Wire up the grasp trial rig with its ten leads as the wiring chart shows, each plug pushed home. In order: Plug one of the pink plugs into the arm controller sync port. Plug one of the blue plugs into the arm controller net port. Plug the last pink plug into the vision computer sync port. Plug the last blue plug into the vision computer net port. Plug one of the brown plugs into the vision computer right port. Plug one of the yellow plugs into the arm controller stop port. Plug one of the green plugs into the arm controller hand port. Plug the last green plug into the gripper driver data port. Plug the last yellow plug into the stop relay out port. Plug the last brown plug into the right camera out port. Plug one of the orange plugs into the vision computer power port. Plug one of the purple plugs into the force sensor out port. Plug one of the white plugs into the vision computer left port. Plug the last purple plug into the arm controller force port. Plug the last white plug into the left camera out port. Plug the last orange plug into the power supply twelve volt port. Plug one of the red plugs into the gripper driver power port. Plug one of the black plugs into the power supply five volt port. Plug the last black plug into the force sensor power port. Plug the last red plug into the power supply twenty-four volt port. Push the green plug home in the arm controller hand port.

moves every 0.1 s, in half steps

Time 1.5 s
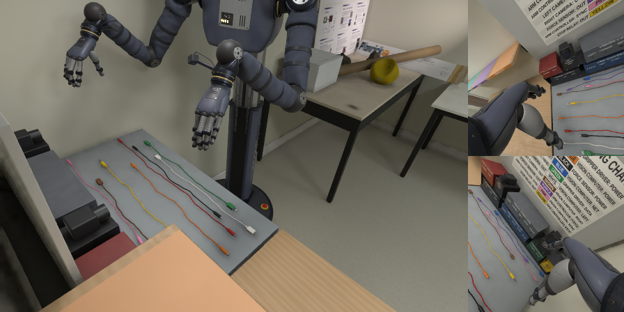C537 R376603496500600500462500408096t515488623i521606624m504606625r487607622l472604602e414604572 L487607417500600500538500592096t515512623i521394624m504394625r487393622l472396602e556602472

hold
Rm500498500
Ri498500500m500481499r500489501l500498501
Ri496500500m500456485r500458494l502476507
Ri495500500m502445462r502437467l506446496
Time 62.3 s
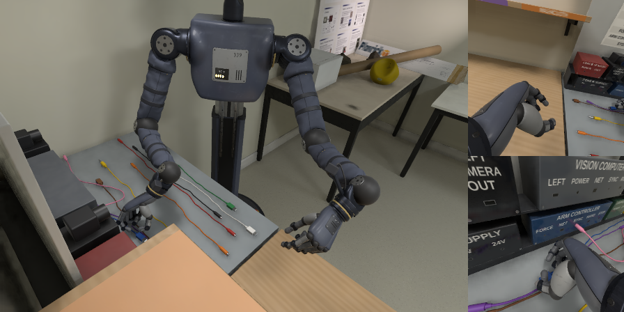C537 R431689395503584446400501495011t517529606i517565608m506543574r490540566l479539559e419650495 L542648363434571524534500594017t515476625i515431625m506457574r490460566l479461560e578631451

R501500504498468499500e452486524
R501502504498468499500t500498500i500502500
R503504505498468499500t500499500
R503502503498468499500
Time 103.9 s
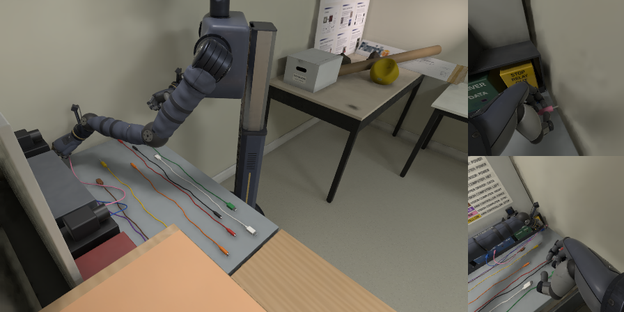C537 R422658545503550414400500496013t517527607i517567608m506543574r490540566l479539559e524644594 L330687496465587536572500570001t518466606i518443608m506456565r490459559l479460553e438639464

L540450484500478500500t501497498i501504498r499499499
L542452484500476500500t501496498m500499499l500499499e527516485
L542452483500474500500i501505497m500499498r500499498l500499498e515508475
L543458481500474500500t500495498r500499498e511504474
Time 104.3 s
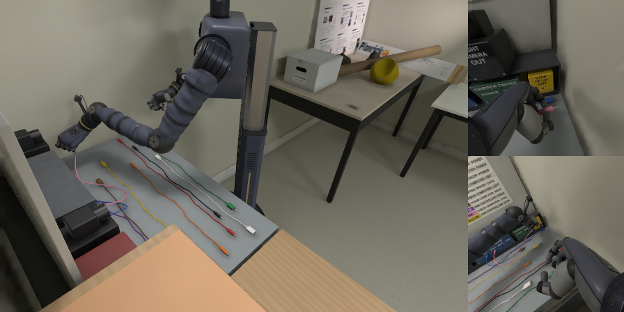C537 R422658545503550414400500496013t517527607i517567608m506543574r490540566l479539559e524644594 L339676492459587529557500582001t518466606i519444608m506455564r490458557l478459552e444643460

L543466479500474500500i501506497e507500475
L539472478500472500500t500494497m500500499
L535476478500472500500e509504498
L532482480500472500500
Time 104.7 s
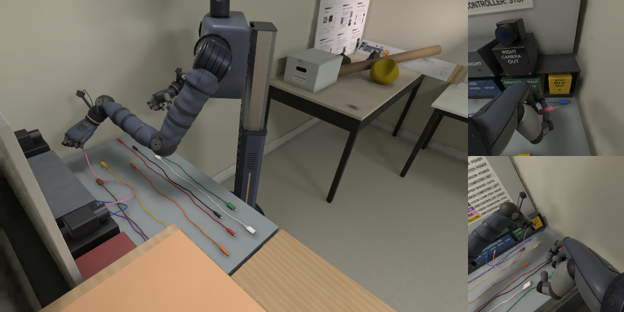C537 R422658545503550414400500496013t517527607i517567608m506543574r490540566l479539559e524644594 L347670487453586520539500592001t517465606i519444608m506455563r490457557l478458551e446644457

L531488477500472500500
L532490475500472500500
L532488475500472500500
L533488478500472500500t501495498r500499499
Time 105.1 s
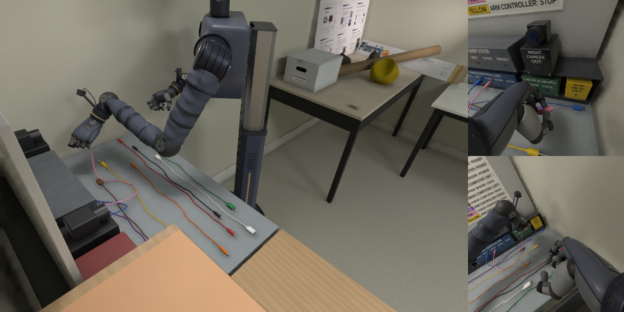C537 R422658545503550414400500496013t517527607i517567608m506543574r490540566l479539559e524644594 L355667481450586510519500598001t517465606i519444608m506455563r490457556l478458551e449645459

L533488478498472499500t501494498i501506497
L532486475498472499500
L532488475500472500500e503502505
L533490478500472500500
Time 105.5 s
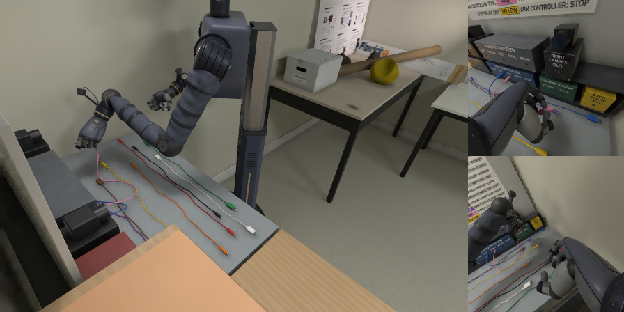C537 R422658545503550414400500496013t517527607i517567608m506543574r490540566l479539559e524644594 L362664476449586499498500600001t518465606i519444608m506455563r490457556l478458551e451647461

L531490477500472500500
L531488477500472500500t501495498i501505498
L530488475500472500500t501497499i501503499
L528488472498472499500m500500502r500501501l501500501e508506523
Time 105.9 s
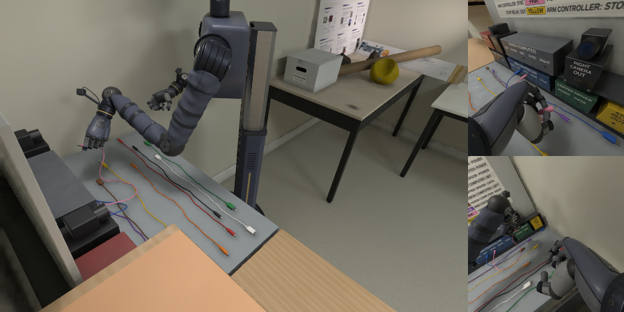C537 R422658545503550414400500496013t517527607i517567608m506543574r490540566l479539559e524644594 L369662470450586488477500597001t518465606i519444608m506455563r490457556l478458551e452647463

L528488472498472499500r500501502e518512547
L531490471500472500500i500504498m500500503l501501502e525512559
L532492467500472500500e524510554
L530496458498472499500t500496498i500505497m500501500l500501500e520506541
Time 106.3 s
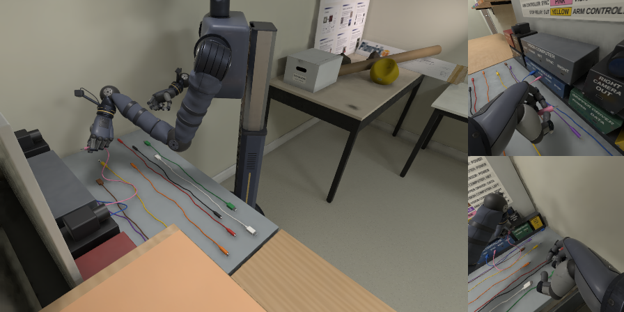C537 R422658545503550414400500496013t517527607i517567608m506543574r490540566l479539559e524644594 L376660463454586478457500590001t518466606i518444608m506455566r490458558l479459553e457650473

L530498452498472499500t501495498i501505497m500500498r500500499l500499499e515504529
L527498447500474500500t500494497i501506496e512502518
L528500443500478500500t501495498i501505497m500499498r500499498l500499499
L527502441498478501500t501497499i501503499e509504498
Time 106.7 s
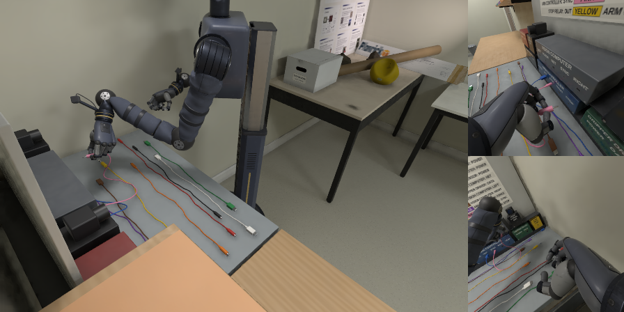C537 R422658545503550414400500496013t517527607i517567608m506543574r490540566l479539559e524644594 L382660450459586470441500581001t518465606i519444608m507455563r490457557l478458552e460651477

L523502440498478501500m500500501r500500501
L518502441500480500500m500501502r500501502l501501501
L513500439500482500500t500497499i500503498m500501503l501501502
L500500446500486500500
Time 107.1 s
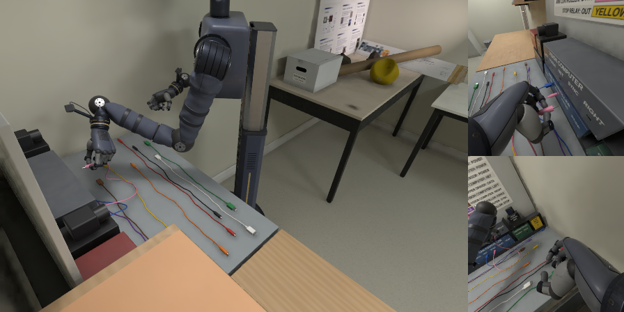C537 R422658545503550414400500496013t517527607i517567608m506543574r490540566l479539559e524644594 L386660437463586464430500572001t518466606i519444608m507456566r490458558l479459553e460651475

L489500458500492500500r500500501
L485500471
L487500480
L492500490
